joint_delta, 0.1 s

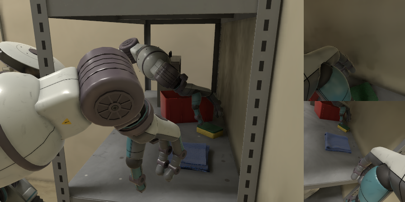R joints -16 110 70 89 130 -80 -32, 674 -427 142, -6 8 -99, 58 82 3, 42, tips 21 27 153, 30 89 155, 6 89 154. L joints -18 141 62 110 66 -75 125, 815 138 74, 39 -23 -89, -71 -69 -13, 84, tips 21 -6 153, 30 -110 155, 6 -111 155. Torso joints 370. Camera 752 -858 431, -17 94 -28, 98 18 -1

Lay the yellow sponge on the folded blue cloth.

R517478492473495477503501t500500500i500500500m500501500 L500500500500500500499499t500500500i500500500
